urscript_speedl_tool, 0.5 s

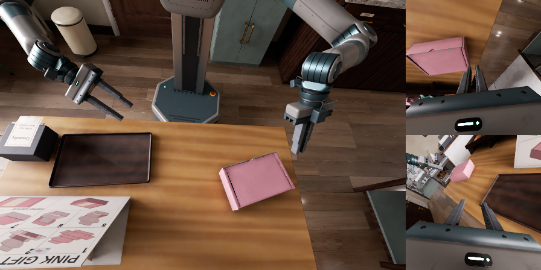R -216 559 351, 80 47 -37, -60 66 -46, 52. L 372 525 221, 16 85 -50, 95 0 32, 12. Base. Camera 1482, 10 90 44, 99 -11 0

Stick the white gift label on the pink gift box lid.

speedl(in_tool([0.030, 0.121, -0.174, -0.09, 0.81, 0.96]), a=5) # right
rq_move(151) # right
speedl(in_tool([0.000, -0.001, 0.000, 0.00, 0.00, 0.00]), a=5) # left
rq_move(232) # left
set_base([0.000, 0.000, 0.000])
